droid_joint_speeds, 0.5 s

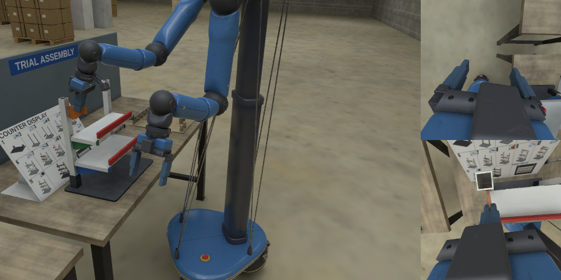R joints -40 43 63 -17 -98 62, 594 137 1098, 29 -14 -95, -44 -90 0, 3. L joints 45 0 112 0 -92 6, 377 514 1007, 24 25 -94, 77 -64 3, 94. Torso joints 832. Base. Camera 436 1386 1537, -25 -87 -42, -97 25 4

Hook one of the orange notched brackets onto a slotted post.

[0.00, -0.03, 0.05, 0.00, -0.02, -0.01, 1.00, 0.01, 0.00, 0.01, 0.01, 0.00, -0.01, 0.00, 0.000, 0.001, 0.000, 0.000]
